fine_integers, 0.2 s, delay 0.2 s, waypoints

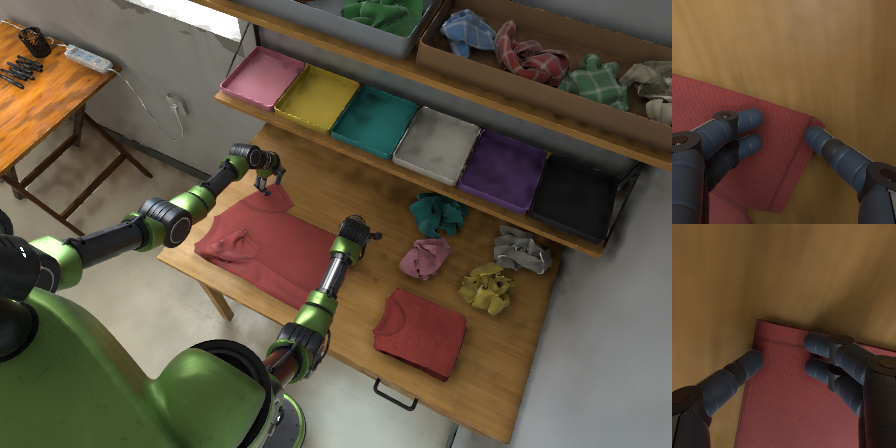R 669 -151 778, 0 0 -100, -94 -34 0, 32, tips 0 -25 146, 12 24 146, -12 24 146. L 757 206 778, 0 0 -100, 96 -29 0, 33, tips 0 25 145, 12 -25 146, -12 -25 146. Base. Camera 79 -384 2017, 45 22 -86, 46 -89 1
66862,-15120,77773,-25692,18076,93,3225,0,-2533,14552,1152,2412,14611,-1151,2391,14609,75701,20574,77799,-25243,-18683,2,3298,0,2533,14519,1152,-2489,14630,-1152,-2461,14631,0,0,0

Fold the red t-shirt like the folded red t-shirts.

66842,-15122,77531,-25792,17942,141,2228,0,-2033,14552,1152,1939,14648,-1151,1918,14661,75668,20564,77593,-25301,-18716,76,2129,0,2021,14571,1152,-1874,14694,-1151,-1905,14666,63,-5,0
